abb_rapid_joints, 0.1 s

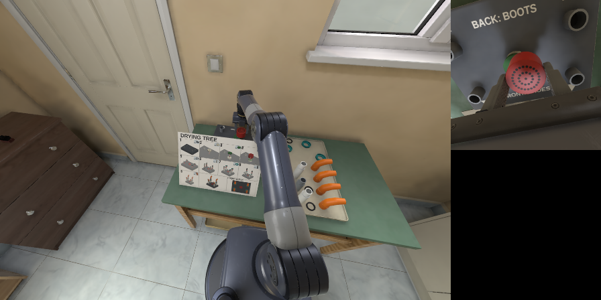R joints -16 71 30 0 80 16, 694 183 136, 0 0 -100, 1 -100 0, 57. Torso joints 508. Base. Head 10 51. Camera 17 167 769, 63 11 -77, 17 -99 0
MoveAbsJ [-16.1,70.8,29.8,-0.1,79.6,15.7], vmax, fine, tool0;
g_MoveTo 56.7;
Set_torso [508.5];
Set_base [0.0,0.0,0.0];
Set_head [9.7,50.6];

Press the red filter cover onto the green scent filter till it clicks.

MoveAbsJ [-17.5,71.9,28.6,0.0,79.6,17.1], vmax, fine, tool0;
g_MoveTo 47.1;
Set_base [0.0,0.1,0.0];
